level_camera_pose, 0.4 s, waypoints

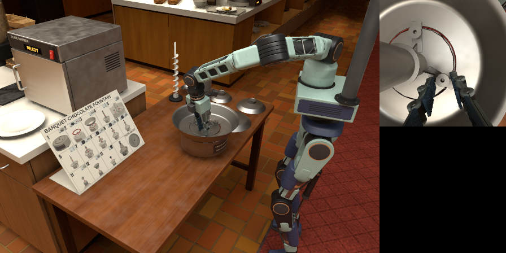R 71 781 1188, 17 97 14, 63 0 -78, 31. Base. Camera 923, 1 54 84, 100 -1 0
R518695547517597514563500422031 B500500500

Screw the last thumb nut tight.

R518695547514597517578500437031
